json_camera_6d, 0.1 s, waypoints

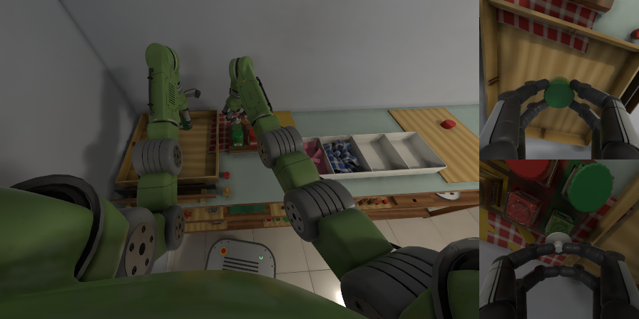R -24 -206 771, -13 37 92, -82 48 -31, 8, tips 18 -12 130, 18 12 130, -18 6 127, -18 -6 128. L -236 -163 696, -1 55 83, 30 80 -52, 30, tips 19 23 146, 18 -23 146, -18 -24 146, -18 23 146. Base. Head 9 57. Camera 663, 0 -54 -84
{"right": {"position": [-0.024, -0.206, 0.771], "rotation": [0.552, 0.798, -0.243, -0.824, 0.477, -0.307], "gripper": 0.008, "thumb": [0.018, -0.012, 0.130], "index": [0.018, 0.012, 0.130], "middle": [-0.018, 0.006, 0.127], "ring": [-0.018, -0.006, 0.128]}, "left": {"position": [-0.236, -0.163, 0.696], "rotation": [0.954, -0.243, 0.178, 0.301, 0.798, -0.522], "gripper": 0.030, "thumb": [0.019, 0.023, 0.146], "index": [0.018, -0.023, 0.146], "middle": [-0.018, -0.024, 0.146], "ring": [-0.018, 0.023, 0.146]}, "base": [0.000, 0.000, 0.000], "head": [0.151, 1.001]}

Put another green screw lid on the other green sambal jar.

{"right": {"position": [-0.024, -0.205, 0.773], "rotation": [0.553, 0.799, -0.236, -0.823, 0.481, -0.302], "gripper": 0.000, "thumb": [0.018, -0.005, 0.125], "index": [0.018, 0.000, 0.124], "middle": [-0.018, 0.000, 0.124], "ring": [-0.018, 0.000, 0.124]}, "left": {"position": [-0.236, -0.163, 0.696], "rotation": [0.956, -0.237, 0.173, 0.293, 0.798, -0.526], "gripper": 0.015, "thumb": [0.018, 0.014, 0.143], "index": [0.021, -0.012, 0.142], "middle": [-0.016, -0.012, 0.143], "ring": [-0.016, 0.012, 0.143]}, "base": [0.000, 0.000, -0.001], "head": [0.154, 1.000]}
